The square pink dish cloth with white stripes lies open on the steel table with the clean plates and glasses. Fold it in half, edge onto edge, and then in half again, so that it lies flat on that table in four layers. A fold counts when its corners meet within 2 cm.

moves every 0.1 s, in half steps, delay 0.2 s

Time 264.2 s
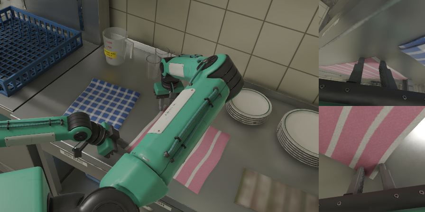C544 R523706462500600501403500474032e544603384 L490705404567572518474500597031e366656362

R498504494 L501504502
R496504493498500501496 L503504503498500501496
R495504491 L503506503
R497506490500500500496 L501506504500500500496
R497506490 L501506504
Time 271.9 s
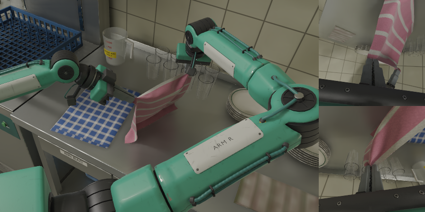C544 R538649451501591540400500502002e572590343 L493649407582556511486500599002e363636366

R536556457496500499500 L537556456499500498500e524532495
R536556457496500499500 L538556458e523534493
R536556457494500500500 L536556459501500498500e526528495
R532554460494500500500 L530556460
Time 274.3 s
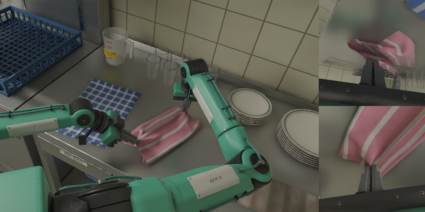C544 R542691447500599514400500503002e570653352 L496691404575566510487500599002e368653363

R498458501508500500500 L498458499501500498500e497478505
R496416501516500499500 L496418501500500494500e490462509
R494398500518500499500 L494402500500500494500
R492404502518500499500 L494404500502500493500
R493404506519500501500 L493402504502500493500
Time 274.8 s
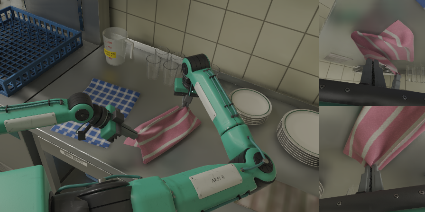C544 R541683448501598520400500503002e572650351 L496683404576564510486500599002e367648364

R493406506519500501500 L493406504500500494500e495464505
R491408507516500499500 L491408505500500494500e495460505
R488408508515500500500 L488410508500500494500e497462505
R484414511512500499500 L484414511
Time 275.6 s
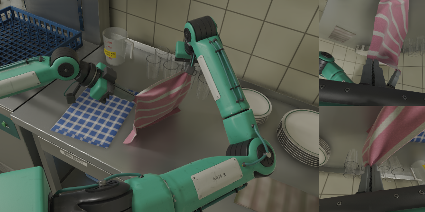C544 R537643452501591542400500502002e569644358 L492643408581558511486500599002e363631366

R459476539504500499500e460496551 L458478537e491496496
R454486542e466488541 L456486542e490498501
R457488539504500499500 L458488541e494500500
R473492522 L475492522
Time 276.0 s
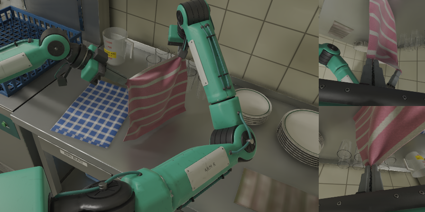C544 R529634460501589546400500502002e559643372 L483634417581557511486500599002e360628366

L493496504
L501498496
hold
hold
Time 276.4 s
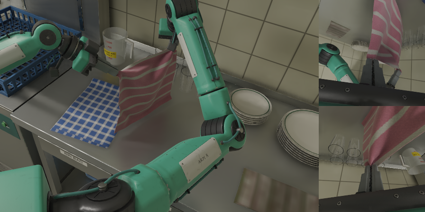C544 R524633465501588547400500502002e556643375 L479633422581557511486500599002e359628366

hold
L497498497
R497498497
hold
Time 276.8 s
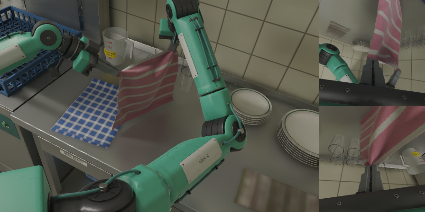C544 R524633465501588547400500502002e556643375 L479633422581557511486500599002e359628366

L497498497
hold
hold
hold
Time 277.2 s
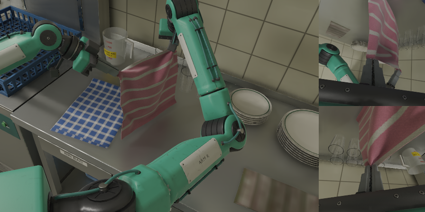C544 R524633465501588547400500502002e556643375 L479633422581557511486500599002e359628366

hold
hold
hold
hold
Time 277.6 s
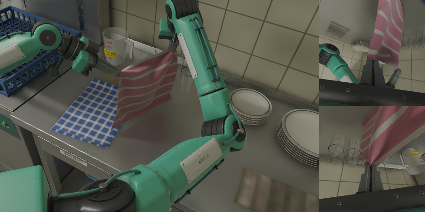C544 R524633465501588547400500502002e556643375 L479633422581557511486500599002e359628366

hold
hold
hold
hold
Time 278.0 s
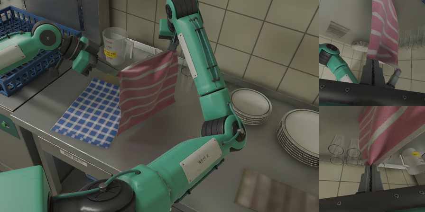C544 R524633465501588547400500502002e556643375 L479633422581557511486500599002e359628366

hold
hold
hold
hold
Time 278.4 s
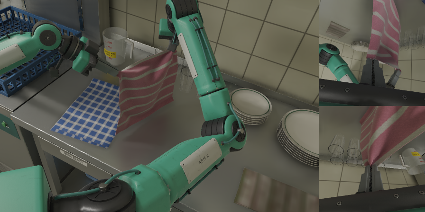C544 R524633465501588547400500502002e556643375 L479633422581557511486500599002e359628366

hold
hold
hold
hold
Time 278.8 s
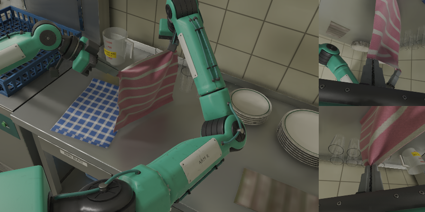C544 R524633465501588547400500502002e556643375 L479633422581557511486500599002e359628366

hold
hold
hold
R525510470498500501500 L523522471
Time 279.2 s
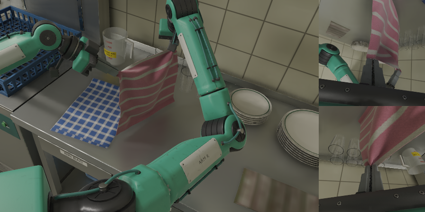C544 R524633465501588547400500502002e556643375 L479633422581557511486500599002e359628366

R551524444 L551546444
R567528429496500501500 L567546429
R567528429 L563536428502502499500e523512500
R557526436496500501500 L552530435501500498500e521506500
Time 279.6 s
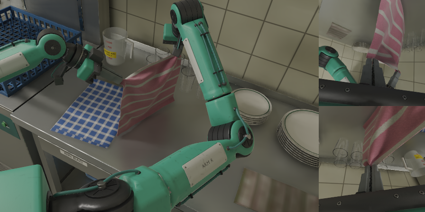C544 R529636459501589546400500503002e562643367 L484639416581557511486501599002e361631366

R548522443496500499500e560418402 L546524443e527508501
R544524450496498499500e550380398 L542526451499500498500e529510500
R539536456494498502500e531376410 L537536456e524518497
R533550462494500502500 L531548462e522522498
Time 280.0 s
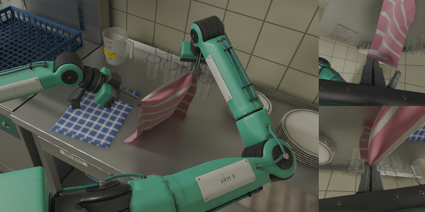C544 R542643446502590544400501502002e578631345 L497646402582557512486500599002e365632366

R525558470494500502500 L523552473501500498500
R520562474494500500500 L518556476
R520562476494500500500 L518558476
R520562476 L518556476
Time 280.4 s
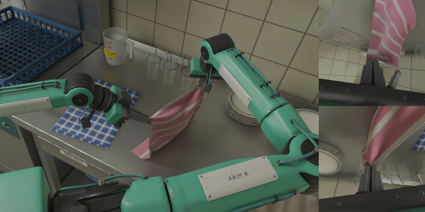C544 R550653438501592540400500502002e582609330 L505656395582555512486500599002e369636366

R518560476496500499500 L518554476
R512556482494500500500 L510552483e513526494
R498554494490500501500 L499550496499500502500e509522495
R486550508488500501500 L486548510499500504500e499518496
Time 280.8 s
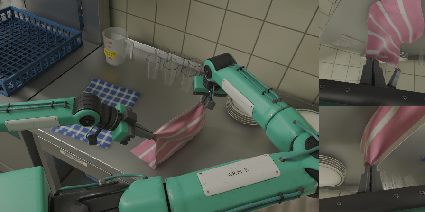C544 R554667433501593536400500502002e582605326 L509669390583555512486500599002e372644365

R477544521487500499500 L475544522500500506500
R471540529487502498500 L468540528499502511500
R467540530485502500500 L467538530499500511500
R467540530485500500500 L467538530499500511500
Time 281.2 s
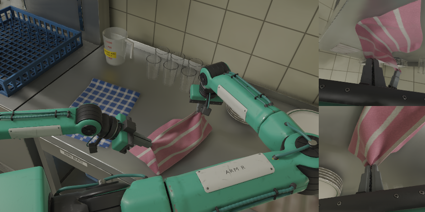C544 R552679435500596528400500502002e582614333 L507680392581558512486500599002e371648364

R467538530485500500500 L467538530499500511500
R470532525487500499500 L472532525498500509500
R484516511 L485516513
hold
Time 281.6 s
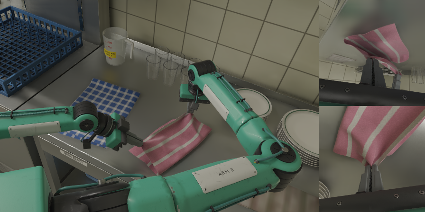C544 R545689443500599516400499502002e577636346 L500689399576564510487500599002e370650363

hold
hold
R498498499
L498498499
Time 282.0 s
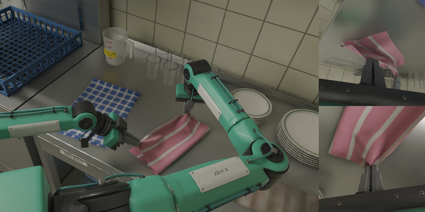C544 R544691444500599514400500502002e575640349 L498691401575566510486500599002e369651363

L499498498
hold
hold
hold
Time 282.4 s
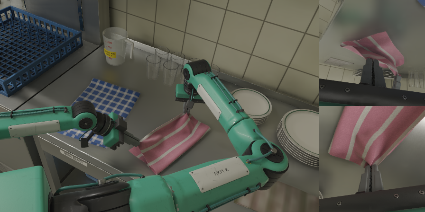C544 R543691445500599514400500502002e575640349 L498692401575566510486500599002e370651363

R499460498508500500500 L499458496501500498500
R498420501516500499500 L498420499500500494500e492464509
R498402499518500499500 L497404497500500494500
R498408499518500499500 L497408497502500493500
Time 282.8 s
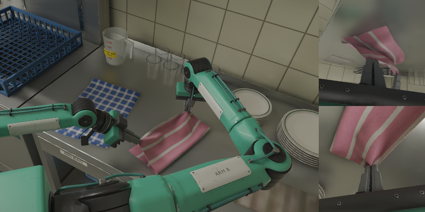C544 R544686445500598518400500502002e575639348 L499686402576565510486500599002e369650363

R498410501519500501500 L498410501502500493500
R496412501517500501500 L496410501500500494500
R495412504516500499500 L494410502500500494500e497462505
R493414504514500498500 L492414502e499460504
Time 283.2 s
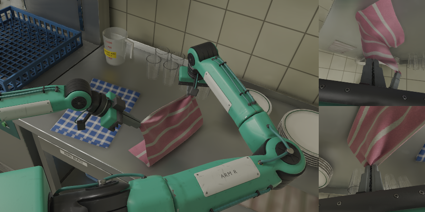C544 R543665445501595532400500502002e578630344 L498666402579561511486500599002e367641365

R490414507512500499500 L491414505501502496500e501460504
R486418510511500501500 L488416510e501464502
R483426515510500499500 L483426515501500498500
R477436521508500500500 L478438519
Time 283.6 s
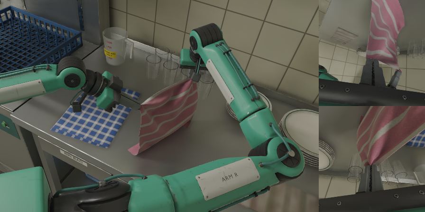C544 R541647447501591541400500502002e578630345 L496647403581558511487500599002e365631366

R466456528 L468456528
R460474536504500499500 L460474536
R456486542 L456486542
R454490542 L456492542
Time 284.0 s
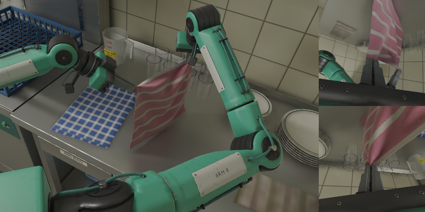C544 R536635452500589545400499502002e571636357 L491635409581558511487500599002e364626366

R452492543502500499500 L454492542
R457492539 L458492541e489498499
R473494522 L474494524e496496499
R489496505502500499500
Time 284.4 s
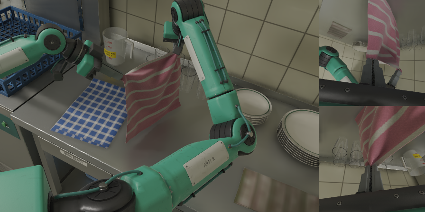C544 R526634463501589546400500502002e561641370 L481634420581558511487500599002e360628366

hold
hold
hold
R498498499
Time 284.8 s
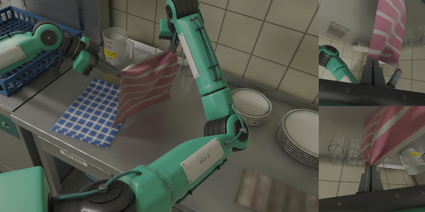C544 R524633465501588547400500502002e557641374 L479633422581558511487500599002e359627366

L495498497
hold
R499496496
L499498496
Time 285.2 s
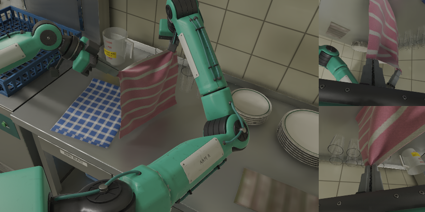C544 R524634465501588547400500502002e557642374 L479633422581558511487500599002e359627366

hold
hold
hold
hold
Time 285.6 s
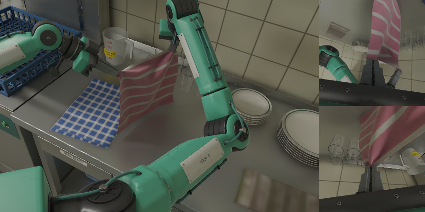C544 R524633465501588547400500502002e557641374 L479633422581558511487500599002e359627366

hold
hold
hold
hold
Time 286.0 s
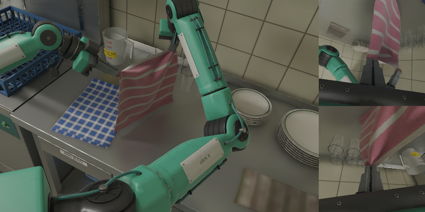C544 R524633465501588547400500502002e557641374 L479633422581558511487500599002e359627366

hold
hold
hold
hold
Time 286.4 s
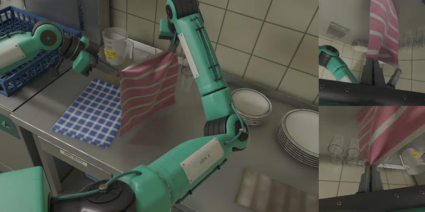C544 R524633465501588547400500502002e557641374 L479633422581558511487500599002e359627366

hold
hold
hold
hold
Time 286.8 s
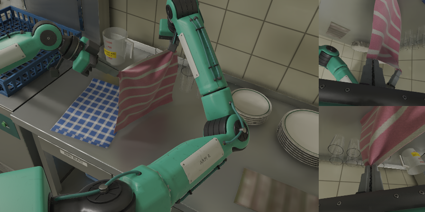C544 R524633465501588547400500502002e557641374 L479633422581558511487500599002e359627366

hold
hold
hold
hold
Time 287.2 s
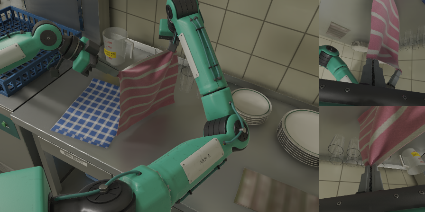C544 R524633465501588547400500502002e557641374 L479633422581558511487500599002e359627366

hold
hold
hold
hold
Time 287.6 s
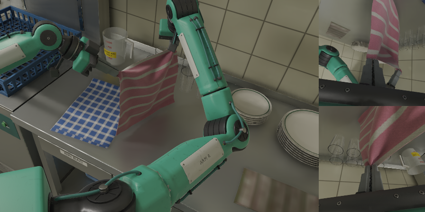C544 R524633465501588547400500502002e557641374 L479633422581558511487500599002e359627366

hold
hold
hold
hold
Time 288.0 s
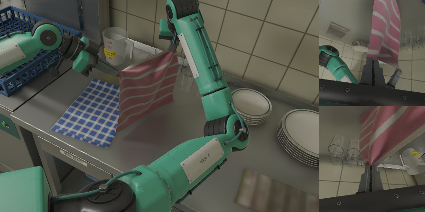C544 R524633465501588547400500502002e557641374 L479633422581558511487500599002e359627366

hold
hold
hold
hold
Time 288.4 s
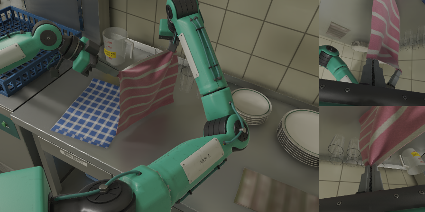C544 R524633465501588547400500502002e557641374 L479633422581558511487500599002e359627366

hold
hold
hold
R530506467 L528506465
R561514435e566490425 L557514436
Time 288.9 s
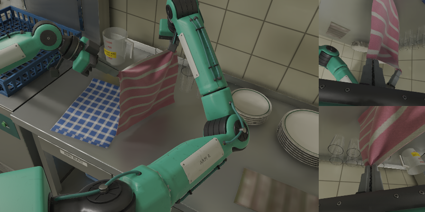C544 R524633465501588547400500502002e557641374 L479633422581558511487500599002e359627366

R575516420498500501500e578472403 L573518421
R573516421 L569516422
R568520425496500501500 L564520426
R555548437496500501500 L553550437499500498500
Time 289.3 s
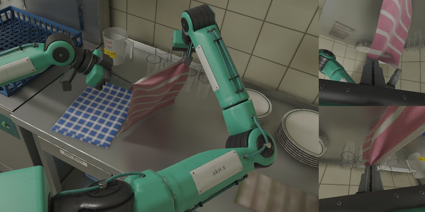C544 R537637452501589546400500502002e569638359 L492637409581558511486500599002e363627366

R543586446494500500500e535376390 L545592446e522540498
R540610451492500500500e513406421 L539612454501500496500e522552496
R541612455492500502500 L538612458
R538602458490500501500 L536602459499500498500
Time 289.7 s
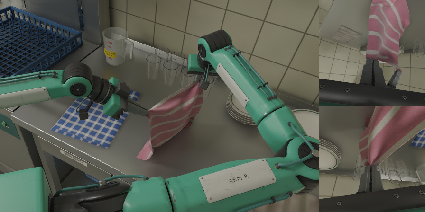C544 R548651439502590543400501502002e582615333 L503652396582557511486500599002e368631366

R529584465488500501500 L528584467501500498500
R512568482485500500500 L510568483
R494554502485500500500 L492554502499500502500
R480546516487500499500 L478546519498500507500e499510498
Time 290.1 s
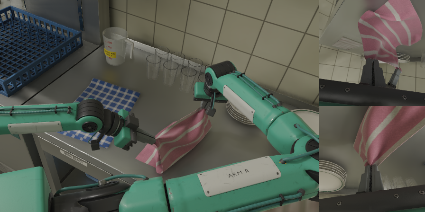C544 R556673432500593536400500502002e582605325 L511673388583555512486500599002e373643365

R472544525487500499500 L472544525499500511500
R468540526485500500500 L468540528499500513500
R468538528485500500500 L469538530499500511500
R469534530485500498500 L468534528499500511500
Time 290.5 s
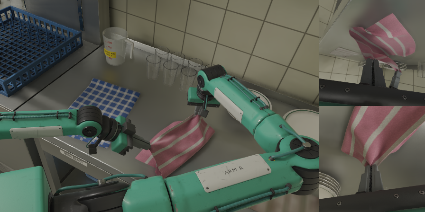C544 R551684436500597525400499502002e582616334 L506684393579560511486500599002e372647364

R472528527485500498500 L470528525498500509500
R481514514 L481514514500500506500
L494502502
hold
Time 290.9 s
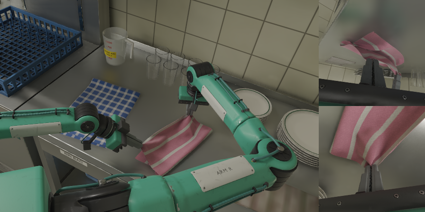C544 R546691443500599514400500502002e577635346 L500691400575565510486500599002e371649364

R501496496
hold
hold
hold
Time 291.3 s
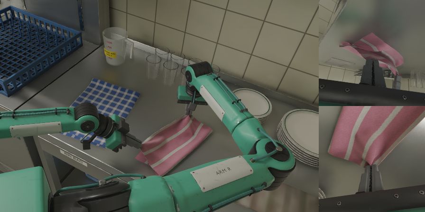C544 R545691443501599514400500502002e576636347 L500691399575566510487500599002e371648364

R501496498
hold
R499498498
hold
hold
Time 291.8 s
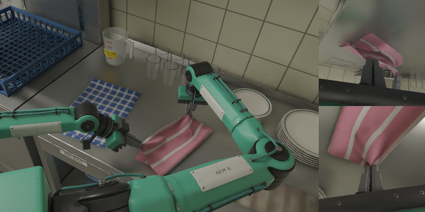C544 R546691443500599514400500502002e576636347 L500691399575566510487500599002e371648364

hold
R499458496506500500500 L499460498501500496500
R499418498515500500500 L499420498500500494500e494464508
R499404496519500501500 L498404494500500494500
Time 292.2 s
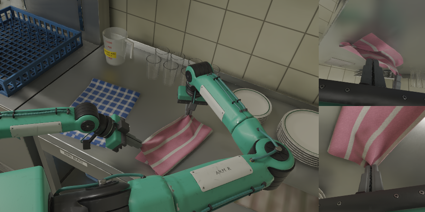C544 R545691443500599515400500502002e576636347 L500691399575566510487500599002e371649364

R499406496519500501500 L498406494500500494500
R498408501518500499500 L499408498502500493500
R496410501518500499500 L498410501502500493500
R496410501516500499500 L494410502500500494500e495464504
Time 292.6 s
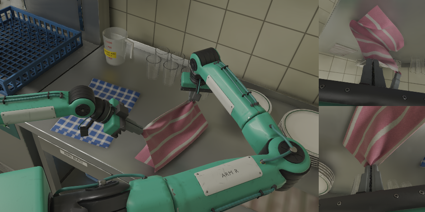C544 R545668443501595530400500502002e580626341 L500668399578561511486500599002e368638366

R495410504515500500500 L492410502501500496500e497460503
R491412507513500501500 L491414505501500496500e499462502
R488418510510500499500 L490420507e501462502
R479428512508500500500 L484428509
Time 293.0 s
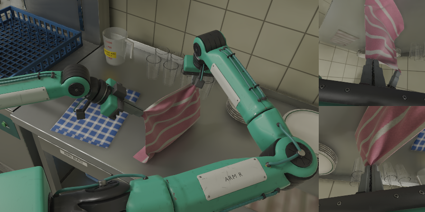C544 R545651444501592540400500502002e580624340 L499651400580559511486500599002e367632366

R467438516508498500500 L477436507501498498500
R451456518506492498500 L468456505501494498500
R437474520502486499500 L459476503500488500500
R426486523500484500500 L453488503500486500500
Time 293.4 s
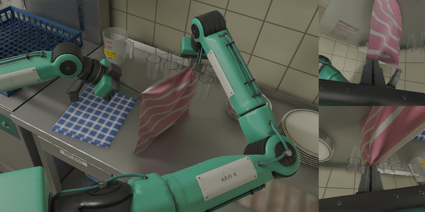C544 R539636447500589545400500500002e576631348 L495636403581557513485500599002e365624366

R422492524500484500500 L451492502500486500500
R419494523502484499500 L451494502500486500500
R421494522502482499500 L451494502500486500500e459484493
R421494522500482500500 L451492502500486500500e458482491
